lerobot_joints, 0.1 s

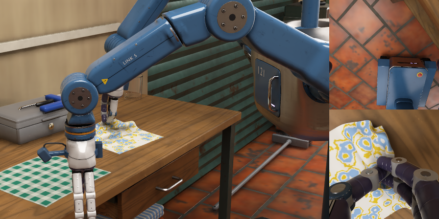R joints 146 20 108 -49 -34 111, 538 -355 63, 14 -18 -97, 11 -97 20, 0, tips 0 -4 146, 12 -1 146, -12 2 147. L joints 125 0 66 0 -57 90, 660 225 70, 0 0 -100, 0 -100 0, 126, tips 0 75 145, 12 -74 147, -12 -74 147. Torso joints 616. Camera 717 1200 567, -21 -93 -29, -98 22 1
{"right_j1.pos": 145.8, "right_j2.pos": 20.3, "right_j3.pos": 108.2, "right_j4.pos": -49.2, "right_j5.pos": -33.6, "right_j6.pos": 110.6, "right_grip.pos": 0, "right_thumb_x.pos": 0.0, "right_thumb_y.pos": -4.2, "right_thumb_z.pos": 145.9, "right_index_x.pos": 11.5, "right_index_y.pos": -0.7, "right_index_z.pos": 146.0, "right_middle_x.pos": -11.5, "right_middle_y.pos": 1.7, "right_middle_z.pos": 147.2, "left_j1.pos": 124.7, "left_j2.pos": 0.0, "left_j3.pos": 66.1, "left_j4.pos": -0.1, "left_j5.pos": -57.5, "left_j6.pos": 90.1, "left_grip.pos": 100, "left_thumb_x.pos": 0.0, "left_thumb_y.pos": 75.2, "left_thumb_z.pos": 145.4, "left_index_x.pos": 11.5, "left_index_y.pos": -74.1, "left_index_z.pos": 146.5, "left_middle_x.pos": -11.5, "left_middle_y.pos": -74.1, "left_middle_z.pos": 146.5, "t1.pos": 615.5}

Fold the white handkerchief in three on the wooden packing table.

{"right_j1.pos": 146.1, "right_j2.pos": 20.1, "right_j3.pos": 109.1, "right_j4.pos": -50.5, "right_j5.pos": -33.1, "right_j6.pos": 119.2, "right_grip.pos": 0, "right_thumb_x.pos": 0.0, "right_thumb_y.pos": 4.9, "right_thumb_z.pos": 141.1, "right_index_x.pos": 11.5, "right_index_y.pos": -6.2, "right_index_z.pos": 143.4, "right_middle_x.pos": -11.5, "right_middle_y.pos": -5.9, "right_middle_z.pos": 143.6, "left_j1.pos": 124.7, "left_j2.pos": 0.0, "left_j3.pos": 66.1, "left_j4.pos": 0.0, "left_j5.pos": -57.5, "left_j6.pos": 90.1, "left_grip.pos": 100, "left_thumb_x.pos": 0.0, "left_thumb_y.pos": 75.2, "left_thumb_z.pos": 145.4, "left_index_x.pos": 11.5, "left_index_y.pos": -74.1, "left_index_z.pos": 146.5, "left_middle_x.pos": -11.5, "left_middle_y.pos": -74.1, "left_middle_z.pos": 146.5, "t1.pos": 615.5}
